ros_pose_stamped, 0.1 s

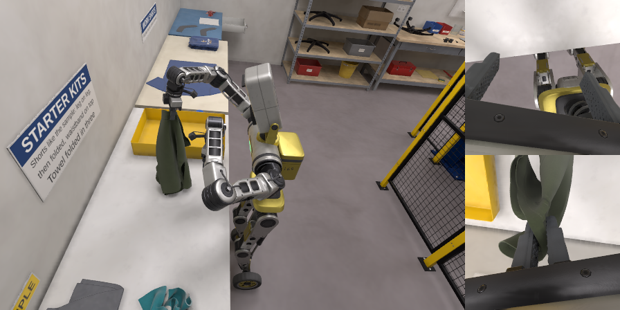R 478 -108 1300, 14 -5 -99, -32 94 -9, 11. L 293 96 1214, 3 -3 -100, -37 -93 2, 98. Base. Camera 314 882 2010, -10 -72 -68, -99 4 11
right_pose: {position: {x: 0.4778, y: -0.1081, z: 1.3001}, orientation: {x: -0.165, y: 0.983, z: -0.035, w: 0.065}}
right_gripper: {position: 0.0114}
left_pose: {position: {x: 0.2927, y: 0.0960, z: 1.2144}, orientation: {x: 0.982, y: -0.187, z: 0.016, w: 0.011}}
left_gripper: {position: 0.0985}
base: {forward: 0.0000, left: 0.0000, turn_left: 0.000}

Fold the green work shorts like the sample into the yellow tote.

right_pose: {position: {x: 0.4815, y: -0.1093, z: 1.3108}, orientation: {x: -0.115, y: 0.989, z: -0.040, w: 0.080}}
right_gripper: {position: 0.0069}
left_pose: {position: {x: 0.3017, y: 0.0999, z: 1.2117}, orientation: {x: 0.978, y: -0.204, z: 0.040, w: 0.019}}
base: {forward: -0.0001, left: 0.0000, turn_left: 0.000}
